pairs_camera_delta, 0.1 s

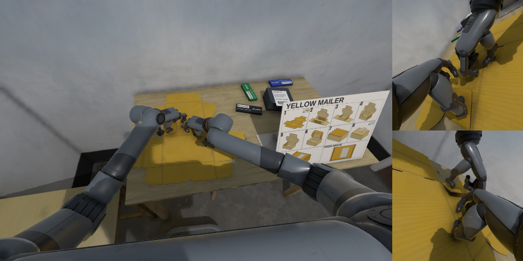R -22 13 801, -16 46 87, -76 -62 19, 9, tips 17 28 106, 26 64 109, 6 44 75, -13 40 67. L -97 -26 800, 12 48 87, -69 67 -27, 33, tips 18 -13 110, 27 -80 111, 6 -44 75, -13 -40 67. Base. Head -6 54. Camera 663, 0 -58 -81

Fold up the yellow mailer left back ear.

R: position x=+2 y=+8 z=+9 rotation rx=-0.2 ry=+0.0 rz=+0.4 grip=+6 thumb thumb_x=+1 thumb_y=-6 thumb_z=+2 index index_x=+0 index_y=+0 index_z=+0 middle middle_x=+0 middle_y=+0 middle_z=+0 ring ring_x=+0 ring_y=+0 ring_z=-1 | L: position x=+3 y=+3 z=+8 rotation rx=+0.0 ry=+0.0 rz=-0.1 grip=+1 thumb thumb_x=+0 thumb_y=+0 thumb_z=+1 index index_x=+1 index_y=+0 index_z=+0 middle middle_x=+0 middle_y=+0 middle_z=+0 ring ring_x=+0 ring_y=+0 ring_z=+0 | base forward=+0 left=+0 turn_left=+0.0
